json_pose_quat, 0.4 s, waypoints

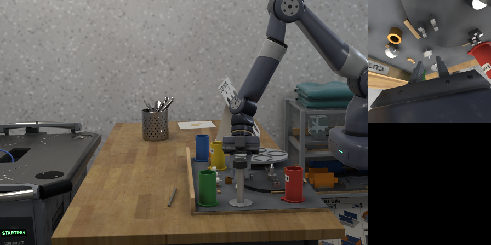R 503 121 61, 13 48 -87, -97 26 0, 34. Base. Camera 752 1704 534, -5 -98 -19, -100 6 -3
{"arm": {"position": [0.503, 0.121, 0.061], "rotation": [0.205, -0.588, 0.767, 0.155], "gripper": 0.034}, "base": [0.000, 0.000, 0.000]}

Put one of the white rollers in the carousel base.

{"arm": {"position": [0.503, 0.122, 0.033], "rotation": [0.205, -0.588, 0.767, 0.156]}}
